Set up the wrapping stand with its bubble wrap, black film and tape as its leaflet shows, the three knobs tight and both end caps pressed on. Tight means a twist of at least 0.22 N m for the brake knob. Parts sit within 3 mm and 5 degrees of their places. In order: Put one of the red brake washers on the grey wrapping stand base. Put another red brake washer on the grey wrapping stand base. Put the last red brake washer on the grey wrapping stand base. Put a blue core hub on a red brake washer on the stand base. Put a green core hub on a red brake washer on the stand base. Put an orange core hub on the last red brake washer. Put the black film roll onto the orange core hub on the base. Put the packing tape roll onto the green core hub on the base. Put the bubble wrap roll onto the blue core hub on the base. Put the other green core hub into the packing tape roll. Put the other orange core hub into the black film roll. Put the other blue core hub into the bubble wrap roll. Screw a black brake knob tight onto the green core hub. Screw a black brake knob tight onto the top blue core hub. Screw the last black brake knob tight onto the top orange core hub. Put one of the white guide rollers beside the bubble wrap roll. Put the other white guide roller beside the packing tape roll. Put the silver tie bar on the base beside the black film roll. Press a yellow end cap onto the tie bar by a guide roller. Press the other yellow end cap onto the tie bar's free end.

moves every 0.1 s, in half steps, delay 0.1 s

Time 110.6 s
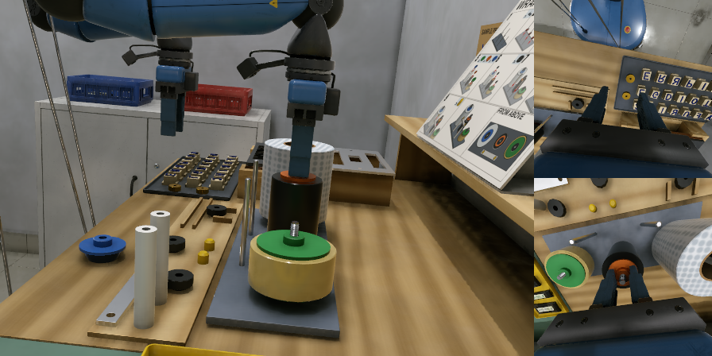C514 R514543429500600500507500600025e435484421 L454544505500600500507500600052e381487536

hold
hold
hold
R500500500500500500519
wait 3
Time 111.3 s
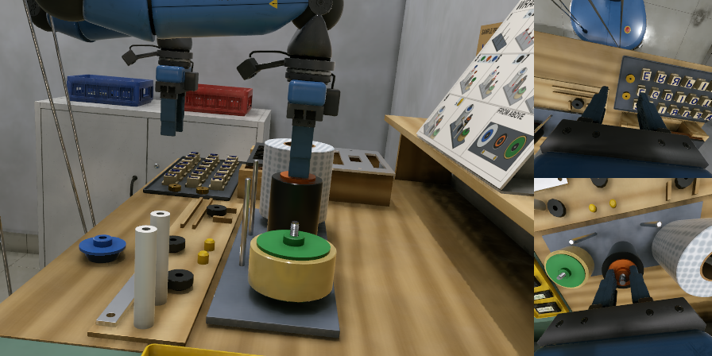C514 R514543429500600500506500600040e435484421 L454544505500600500507500600052e381487536

hold
hold
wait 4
R498488499
R496476500
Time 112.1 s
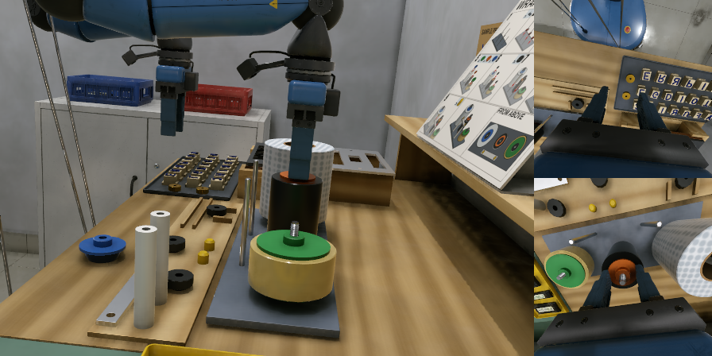C514 R514541429500600500506500600044e434484421 L454544505500600500507500600052e381487536

R492462499
R482452497
R461452494
R441458490
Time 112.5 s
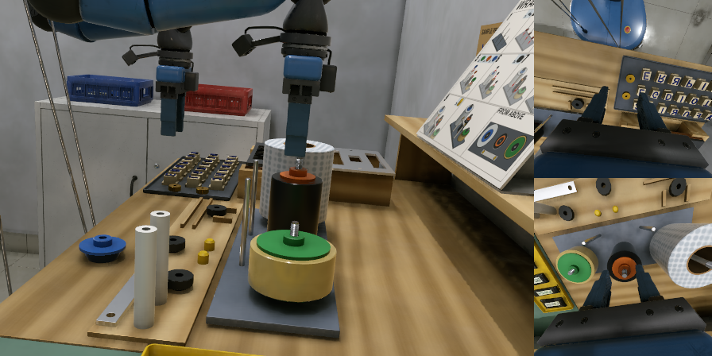C514 R509533428500600500506500600044e430486421 L454545505500600500507500600052e381487536

R425472487
R410490485
R404504485
R402512484
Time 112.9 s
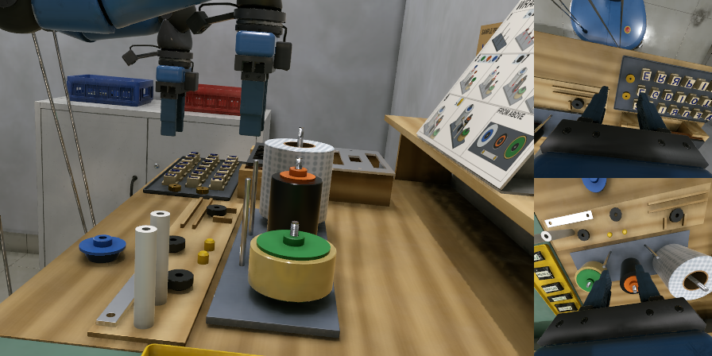C514 R491529425501600500506500600044e413490419 L454544505500600500507500600052e381487536

R400520483
R400524485
R403528489
R404532491500500500500
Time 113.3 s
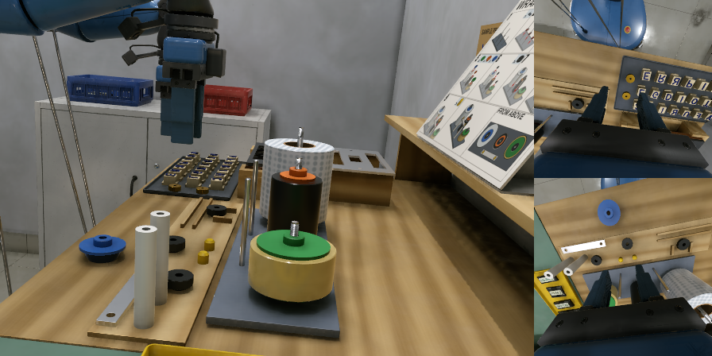C514 R468534422500600500506500600044e390491417 L454544505500600500507500600052e381487536

R412538493
R423546493
R438554493
R456560492
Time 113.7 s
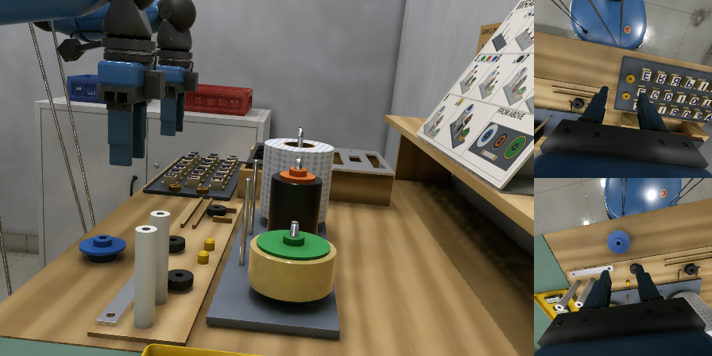C514 R450546420500600500507500600044e371487417 L454544505500600500507500600052e381487536

R472564494
R484564497
R489556500
R492546503
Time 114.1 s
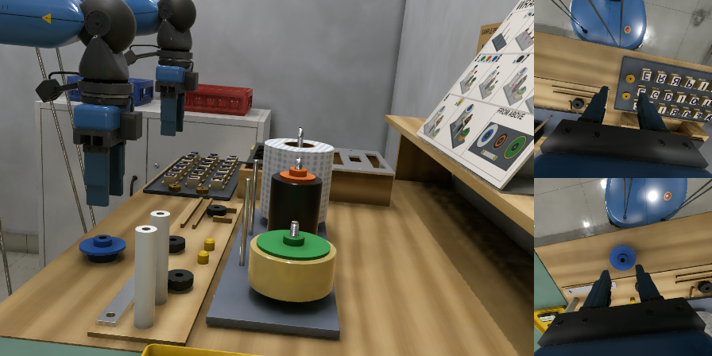C514 R446558419500600500507500600044e368486417 L454544505500600500507500600052e381487536

R497538503
R500530500
R500522500
R500514500
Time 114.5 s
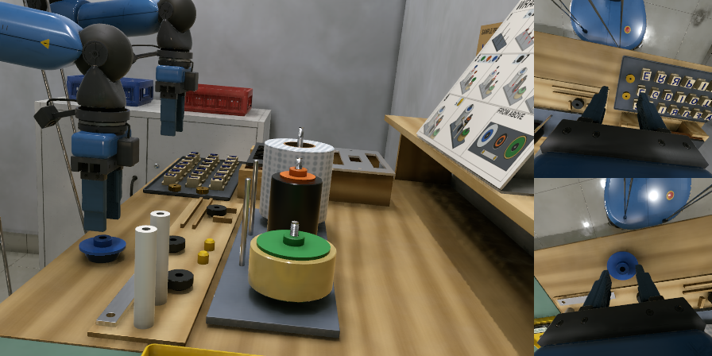C514 R446566420500600500507500600044e369486417 L454544505500600500507500600052e381487536

hold
hold
hold
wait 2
R502504501
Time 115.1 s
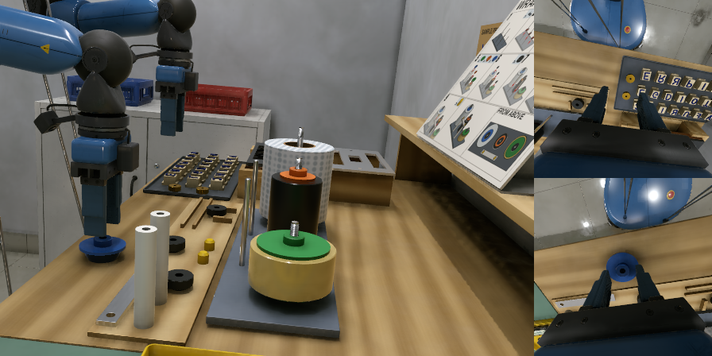C514 R446567420500600500507500600044e369486417 L454544505500600500507500600052e381487536

R502510501
R500514500
R500516500
R500514500
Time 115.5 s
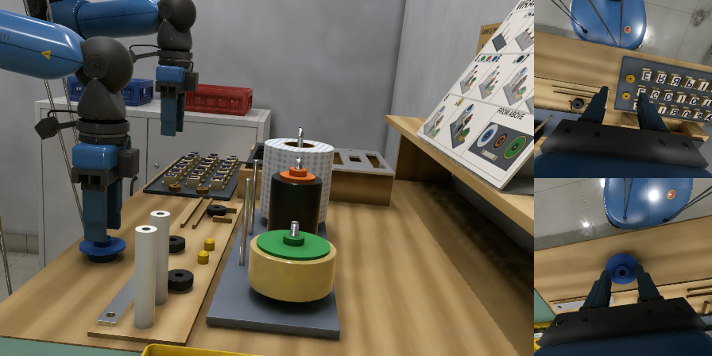C514 R446569420500600500507500600044e370487417 L454544505500600500507500600052e381487536

R500512500
R500510500
R500506500
R500504500
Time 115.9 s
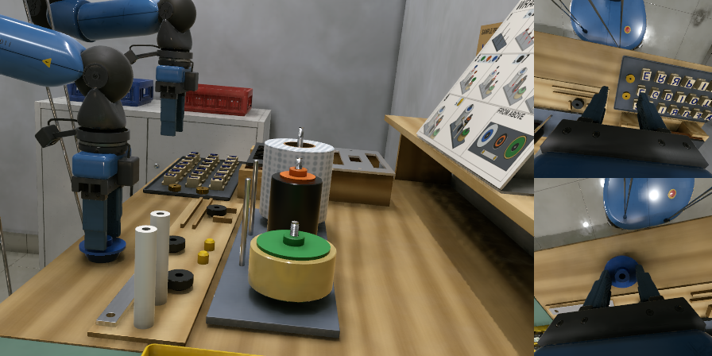C514 R446572420500600500507500600044e370487417 L454544505500600500507500600052e381487536

hold
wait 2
R500498500500500500460
R500498500500500500460
R500500500500500500460
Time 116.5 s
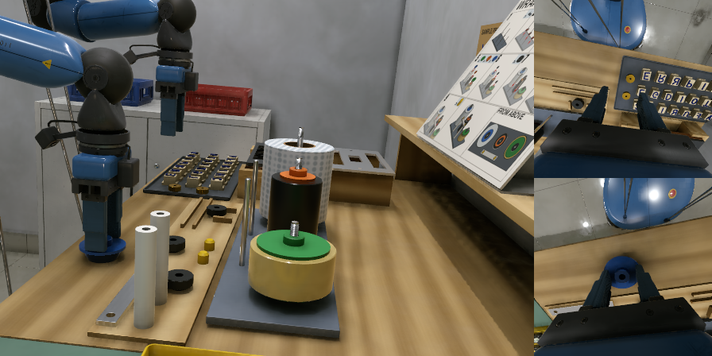C514 R446572420500600500507500600044e371487417 L454544505500600500507500600052e381487536

hold
R500500500500500500461
hold
hold
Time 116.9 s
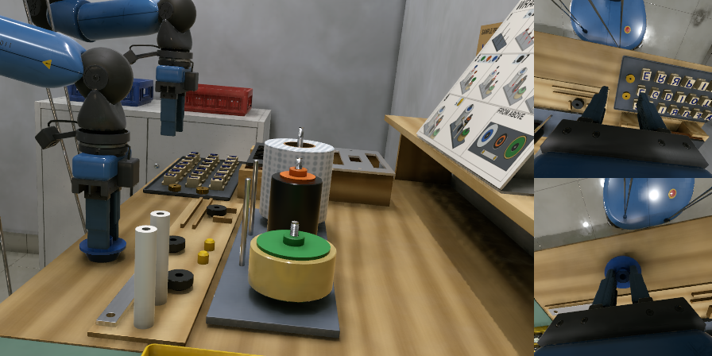C514 R446572420500600500507500600025e371487417 L454544505500600500507500600052e381487536

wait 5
R501492498
R501482498
R502472501
R504462502
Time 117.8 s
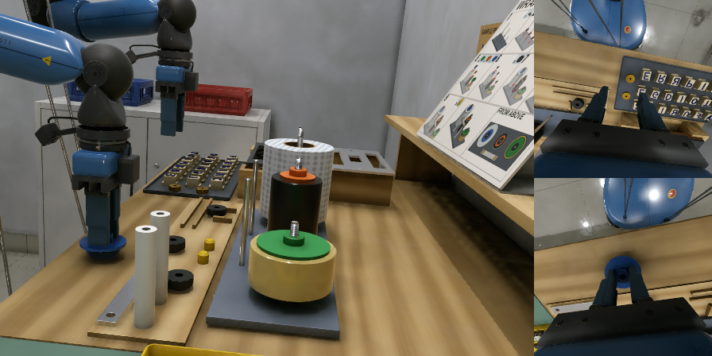C514 R446568420500600500507500600025e370487417 L454544505500600500507500600052e381487536

R506452502
R507446505
R512440507
R518434508
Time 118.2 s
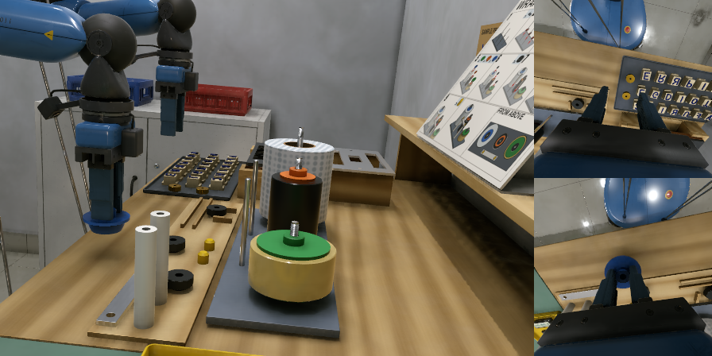C514 R448558421501600500506500600025e369486416 L454544505500600500507500600052e381487536

R528432512
R536432518
R546438524
R554446532
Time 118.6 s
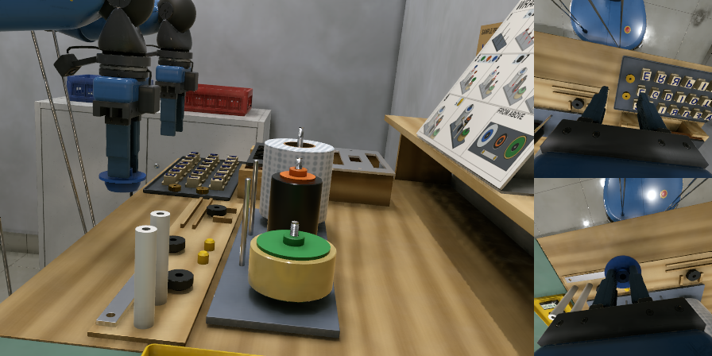C514 R454543424501600500507500600025e377489415 L454544505500600500507500600052e381487536

R563456540
R571464543
R572470544
R570474545
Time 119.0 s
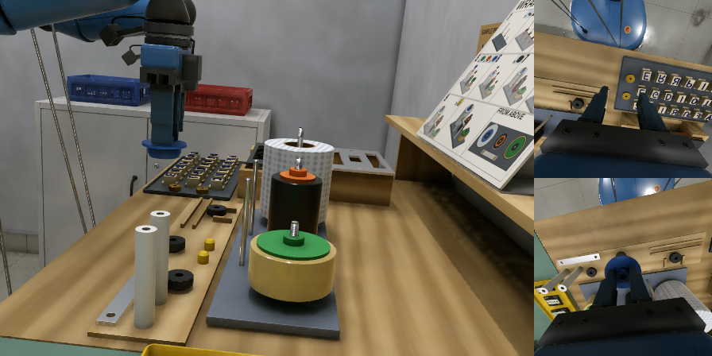C514 R469534433500600499506501600025e395491417 L454544505500600500507500600052e381487536

R565474546
R563474545
R562474542
R565476541
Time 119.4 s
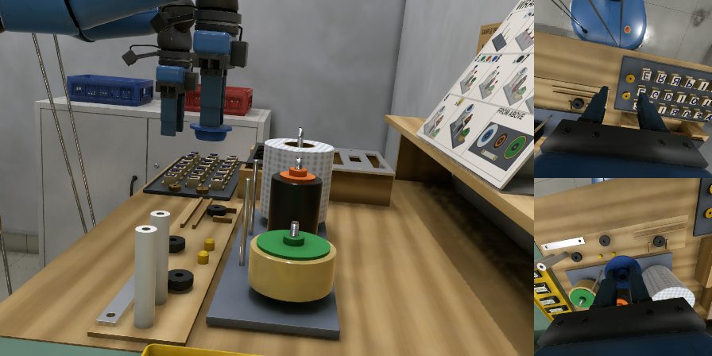C514 R486527444500600499507501600025e412491422 L454544505500600500507500600052e381487536

R561480539
R558482538
R554484536
R550484535
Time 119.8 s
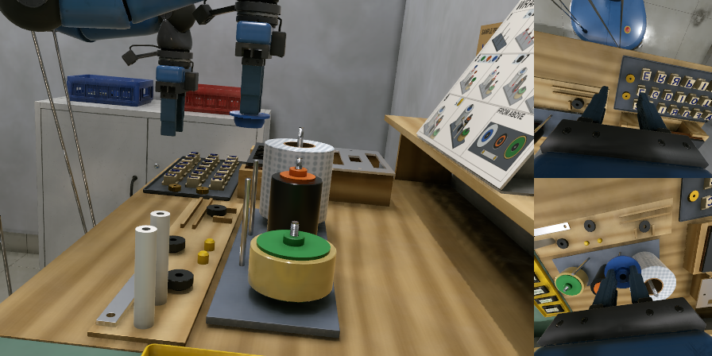C514 R497524451500600499507501600025e427487427 L454544505500600500507500600052e381487536

R545486532
R541490531
R538494527
R536496522
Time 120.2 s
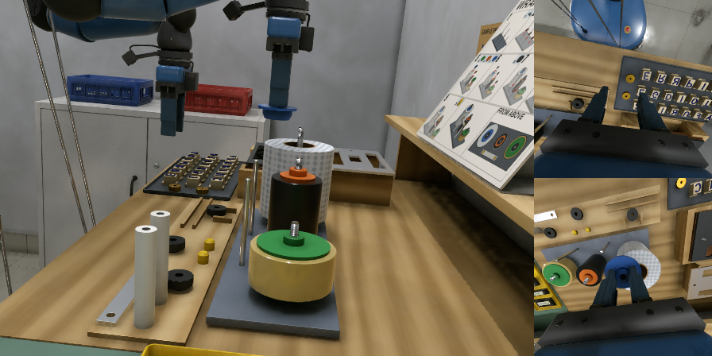C514 R507521459500600499506501600025e436482432 L454544505500600500507500600052e381487536

R531500518
R527506514
R521508511
R516508509
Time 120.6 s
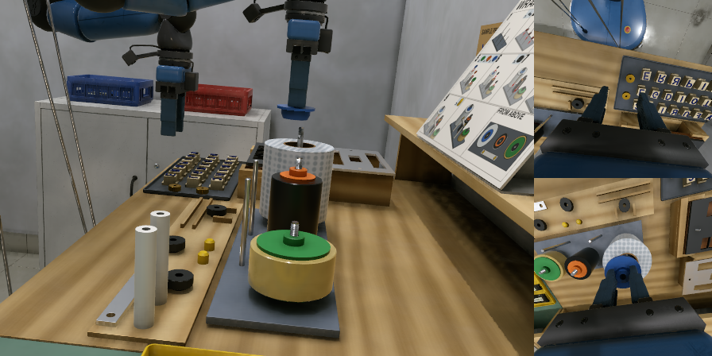C514 R515523463500600500507500600025e442479434 L454544505500600500507500600052e381487536

R508508506
R503506503
R502504501
R500500500
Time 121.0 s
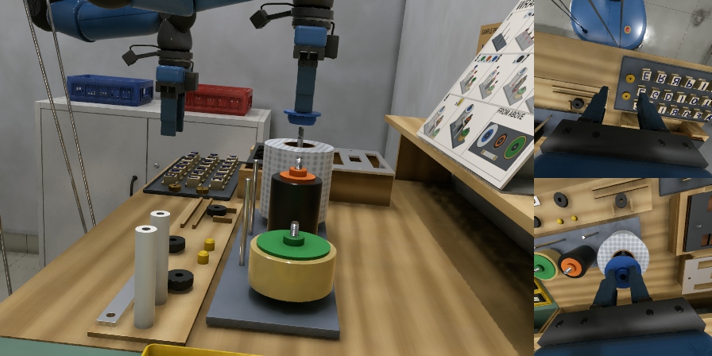C514 R516524464500600500507500600025e443479435 L454544505500600500507500600052e381487536

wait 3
R500500500
hold
R500502500
R500504500
R500504500
